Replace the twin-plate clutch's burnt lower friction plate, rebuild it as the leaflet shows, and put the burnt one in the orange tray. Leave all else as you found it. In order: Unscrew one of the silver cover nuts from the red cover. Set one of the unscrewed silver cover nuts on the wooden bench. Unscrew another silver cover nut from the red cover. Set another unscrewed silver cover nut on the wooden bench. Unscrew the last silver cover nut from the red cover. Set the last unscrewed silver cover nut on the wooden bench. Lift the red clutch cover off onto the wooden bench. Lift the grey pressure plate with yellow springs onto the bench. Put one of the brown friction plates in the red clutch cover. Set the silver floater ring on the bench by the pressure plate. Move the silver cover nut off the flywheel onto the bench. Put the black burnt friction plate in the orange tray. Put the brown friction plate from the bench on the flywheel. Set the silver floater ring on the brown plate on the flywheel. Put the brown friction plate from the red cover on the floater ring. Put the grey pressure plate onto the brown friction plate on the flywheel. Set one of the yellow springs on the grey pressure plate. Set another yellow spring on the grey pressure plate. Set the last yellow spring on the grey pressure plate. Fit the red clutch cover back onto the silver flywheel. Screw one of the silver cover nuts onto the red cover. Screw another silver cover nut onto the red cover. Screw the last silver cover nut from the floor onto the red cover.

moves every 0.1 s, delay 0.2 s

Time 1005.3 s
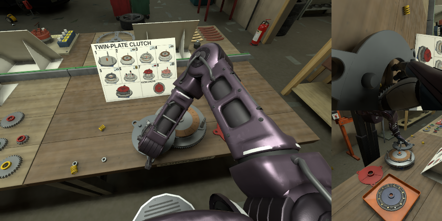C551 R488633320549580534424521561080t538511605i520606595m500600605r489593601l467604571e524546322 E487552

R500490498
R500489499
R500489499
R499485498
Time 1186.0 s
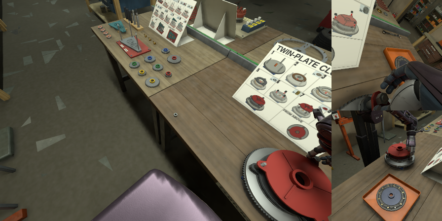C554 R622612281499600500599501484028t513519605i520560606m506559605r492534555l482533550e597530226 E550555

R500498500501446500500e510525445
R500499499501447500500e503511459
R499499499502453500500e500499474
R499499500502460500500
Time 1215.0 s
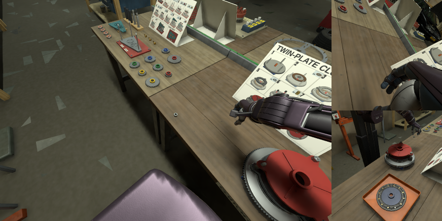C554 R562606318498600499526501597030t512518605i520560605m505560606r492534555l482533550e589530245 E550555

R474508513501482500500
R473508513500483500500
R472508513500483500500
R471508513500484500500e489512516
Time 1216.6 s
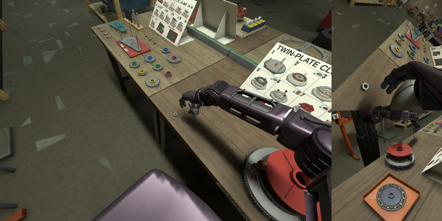C554 R517621340498600498441500581030t512518605i520560605m505560606r492534555l482533550e568562268 E550555

R482528509e473535503
R490519504e483522501
R496507501e494509500
hold
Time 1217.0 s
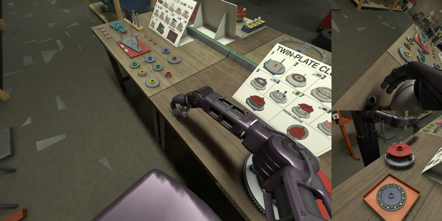C554 R510632344498600499438500579030t512518605i520560605m505560606r492534555l482533550e558575270 E550555

hold
hold
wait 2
R501500499
hold
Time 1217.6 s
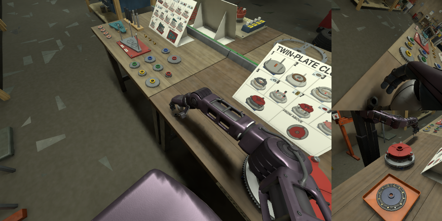C554 R510632344498600499438500579030t512518605i520560605m505560606r492534555l482533550e558576270 E550555

hold
R499500500
hold
hold
R499502499
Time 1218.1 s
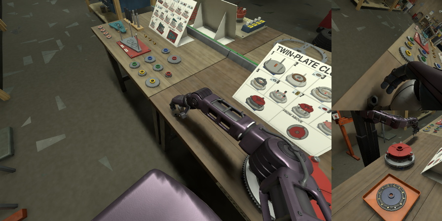C554 R510632344498600499438500579030t512518605i520560605m505560606r492534555l482533550e558576270 E550555

R499504499e497507499
R498507500e495510498
R498509500500501499500e494511498
R498510500e494511498
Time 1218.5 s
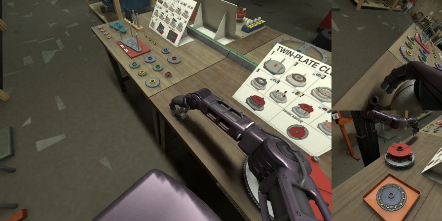C554 R510633344498600499438500579030t512518605i520560605m505560606r492534555l482533550e557578269 E550555

R498510500500502500500e494511498
R498509500e494510498
R498509499500501500500e494509498
R498507499500501500500
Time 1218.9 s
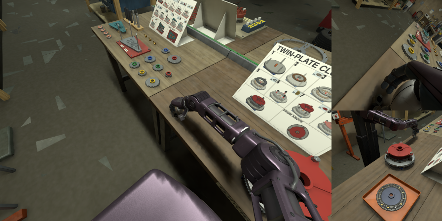C554 R510637345499600499440500580030t512518605i520560605m505560606r492534555l482533550e555581269 E550555

R498505499
R499502500
hold
hold
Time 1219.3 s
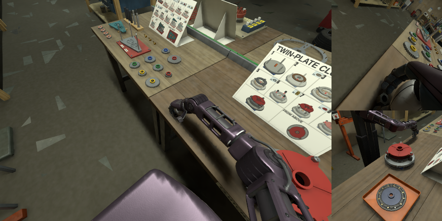C554 R509640344498600499441500581030t512518605i520560605m505560606r492534555l482533550e553584268 E550555

R500500500t500507500i500495501m500494500
R501500500i500490501
Ri500495500m500494500
Rt500506499i500494499m500494499
R500500500t500507498m500497499
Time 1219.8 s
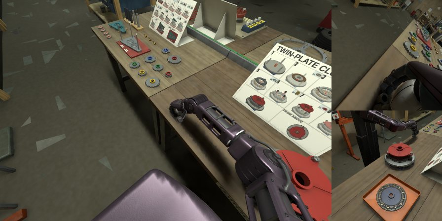C554 R509640345498600499441500581019t513523605i520554606m505555606r492534555l482533550e553584268 E550555

Rt501511497i499494499m500496498r500500498l500500498
Rt501514496i499493498m500494498
Rt501512496m500494497r500500498l501500498
Rt500507498i499496499m500494498r500500498l501500498
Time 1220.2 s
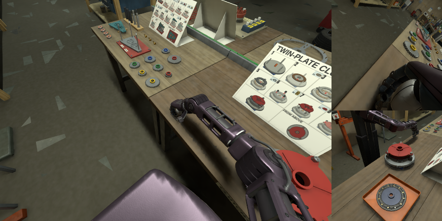C554 R509640345498600499441500581012t513527604i520551605m505552605r492534554l482533549e553584268 E550555

Ri499497499r500500498
Rr500500498l500500498
R500497499r500500498l500500498
R500492499
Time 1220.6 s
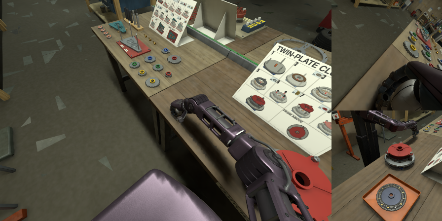C554 R509640345498600499441500581010t513528604i520549605m505552605r492534552l483533547e553584268 E550555

R501487499m500495498r500500498l500500498
R502483498
R502481497r500501498l500501498
R502480496
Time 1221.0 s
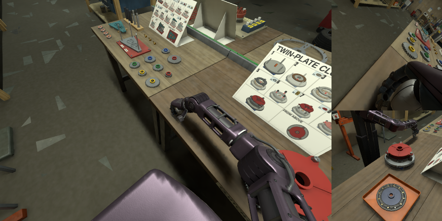C554 R510636344498600499441500581010t513528604i520549605m505552605r492534550l482533545e555582268 E550555

R503478496
R505477496
R505481497r500501499l500501500
R503490498
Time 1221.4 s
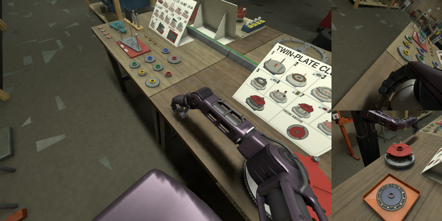C554 R511629343498600499441500581010t513528604i520549605m505552605r492535548l482534543e559579268 E550555

hold
hold
R499500499
hold
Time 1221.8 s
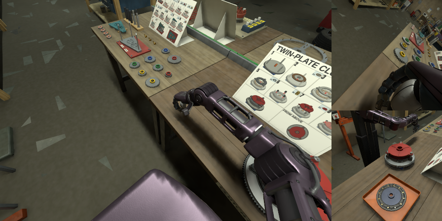C554 R512624342498600499441500581010t513528604i520549605m505552605r492536547l482535543e561577267 E550555

R500499499
R505491495
R511482491
R517479487
R521481485t499509497m500494497
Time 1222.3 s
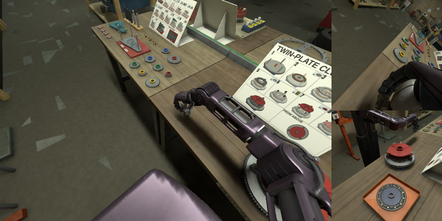C554 R515621340498600499441500581010t513528604i520549605m505552605r492536547l482535543e565576266 E550555

R523485482500499500500t499508498
R525489480t499509497e526492482
R527491478499498500500t500511496i499496498m499493497
R529492478499498500500
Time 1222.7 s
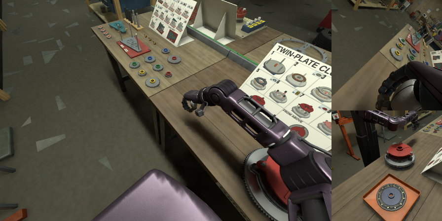C554 R522615335498600500440499580010t513527604i520549605m506552605r492536547l482535543e572574262 E550555

R530491477500498500500
R530491477500498500500t500511497
R530492477500496500500i500496499
R529493478499494500500
